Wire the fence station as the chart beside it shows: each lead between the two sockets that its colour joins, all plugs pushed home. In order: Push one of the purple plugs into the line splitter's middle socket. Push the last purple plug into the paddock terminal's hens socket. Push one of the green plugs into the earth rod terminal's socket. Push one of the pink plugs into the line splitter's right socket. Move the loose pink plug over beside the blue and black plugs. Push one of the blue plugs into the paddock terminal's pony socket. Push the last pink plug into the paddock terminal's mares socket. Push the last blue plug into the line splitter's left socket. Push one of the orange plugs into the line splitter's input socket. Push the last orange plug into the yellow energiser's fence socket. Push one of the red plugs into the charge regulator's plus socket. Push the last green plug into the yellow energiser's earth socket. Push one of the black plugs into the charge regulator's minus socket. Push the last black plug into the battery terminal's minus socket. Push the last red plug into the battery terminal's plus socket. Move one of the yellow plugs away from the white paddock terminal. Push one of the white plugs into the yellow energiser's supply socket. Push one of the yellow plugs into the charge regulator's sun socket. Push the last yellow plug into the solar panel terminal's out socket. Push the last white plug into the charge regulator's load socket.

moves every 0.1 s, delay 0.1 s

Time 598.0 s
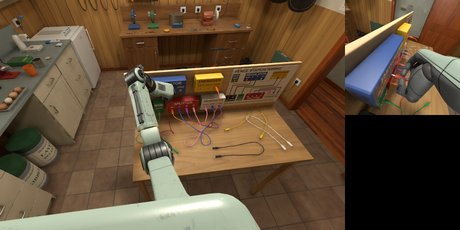C548 R490649420500592539600499502000t524542629i525567631m508554578r487551569e485625314 E583548

R500500501
hold
R500499501
R500500501
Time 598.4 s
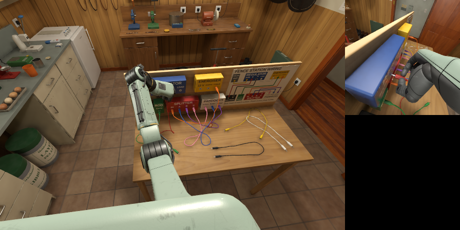C548 R490649421500592538600499502000t524542629i525567631m508554578r487551569e485624315 E583548

R500500501
hold
hold
Rt500504498i500495497
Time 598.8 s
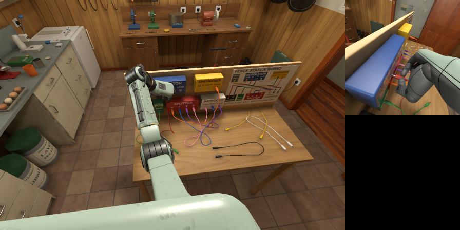C548 R490649421500592538600499502000t523542629i525567631m508554578r487551569e485623315 E583548

Rt500505498m500500499r500501499
R500500501i501494497m500500498
Rr500501499
R500499502r500500499
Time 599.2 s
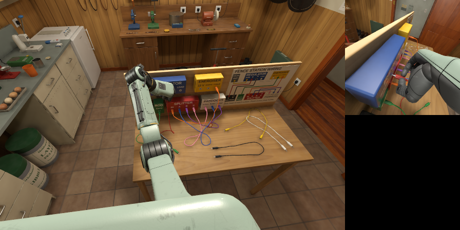C548 R490649421500592538600499502000t523541629i525567631m508554577r487551569e485623315 E583548

Rm500500499
R499500502t501506497
R499500503t502507497i501493496
Rt502508496i502492495
